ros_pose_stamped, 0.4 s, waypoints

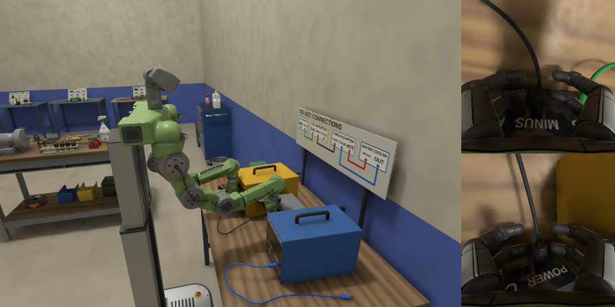R 566 20 46, -4 34 -94, 4 94 34, 38, tips 18 -27 131, 18 26 130, -18 27 131, -18 -27 130. L 402 185 43, -1 -1 -100, -13 99 -1, 38, tips 18 27 131, 18 -27 130, -18 -27 131, -18 27 130. Base. Camera 112 -1139 877, 20 92 -35, 98 -22 -2
right_pose: {position: {x: 0.5664, y: 0.0202, z: 0.0460}, orientation: {x: -0.014, y: -0.985, z: -0.172, w: 0.024}}
right_gripper: {position: 0.0376}
right_thumb: {thumb_x: 0.0181, thumb_y: -0.0274, thumb_z: 0.1308}
right_index: {index_x: 0.0184, index_y: 0.0262, index_z: 0.1304}
right_middle: {middle_x: -0.0184, middle_y: 0.0272, middle_z: 0.1306}
right_ring: {ring_x: -0.0184, ring_y: -0.0266, ring_z: 0.1302}
left_pose: {position: {x: 0.4023, y: 0.1846, z: 0.0435}, orientation: {x: 0.065, y: -0.998, z: 0.003, w: 0.008}}
left_gripper: {position: 0.0379}
left_thumb: {thumb_x: 0.0180, thumb_y: 0.0274, thumb_z: 0.1310}
left_index: {index_x: 0.0184, index_y: -0.0266, index_z: 0.1305}
left_middle: {middle_x: -0.0184, middle_y: -0.0269, middle_z: 0.1307}
left_ring: {ring_x: -0.0184, ring_y: 0.0270, ring_z: 0.1305}
base: {forward: 0.0000, left: 0.0000, turn_left: 0.000}

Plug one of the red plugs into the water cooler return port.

right_pose: {position: {x: 0.5669, y: 0.0204, z: 0.0462}, orientation: {x: -0.015, y: -0.985, z: -0.172, w: 0.024}}
right_gripper: {position: 0.0385}
right_thumb: {thumb_x: 0.0181, thumb_y: -0.0268, thumb_z: 0.1309}
right_index: {index_x: 0.0184, index_y: 0.0272, index_z: 0.1311}
right_middle: {middle_x: -0.0184, middle_y: 0.0262, middle_z: 0.1306}
right_ring: {ring_x: -0.0184, ring_y: -0.0275, ring_z: 0.1310}
left_pose: {position: {x: 0.4027, y: 0.1846, z: 0.0434}, orientation: {x: 0.065, y: -0.998, z: 0.003, w: 0.008}}
left_gripper: {position: 0.0383}
left_thumb: {thumb_x: 0.0180, thumb_y: 0.0268, thumb_z: 0.1309}
left_index: {index_x: 0.0184, index_y: -0.0276, index_z: 0.1302}
left_middle: {middle_x: -0.0184, middle_y: -0.0274, middle_z: 0.1308}
left_ring: {ring_x: -0.0184, ring_y: 0.0271, ring_z: 0.1309}
base: {forward: 0.0001, left: 0.0000, turn_left: 0.000}
